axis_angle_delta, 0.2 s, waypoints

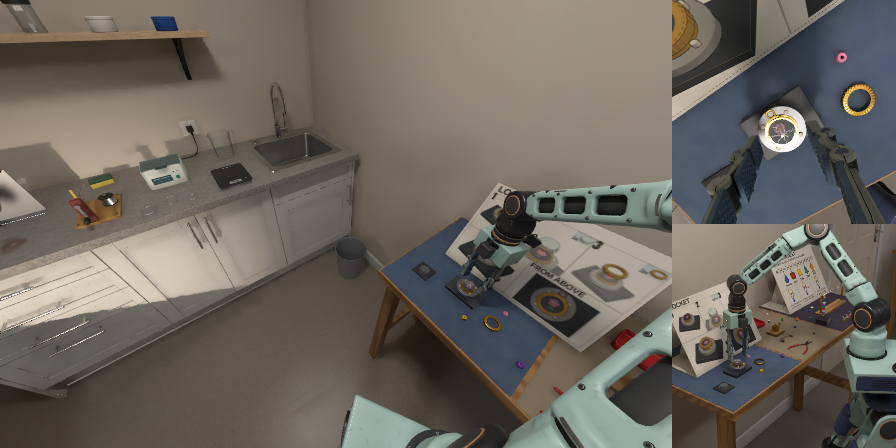R 515 -89 81, 0 0 -100, -79 -61 0, 53. Base. Camera -2 165 665, 69 27 -67, 36 -93 0

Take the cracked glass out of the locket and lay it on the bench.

position: 0.2 0.2 -0.4
base: 0.0 0.0 0.0
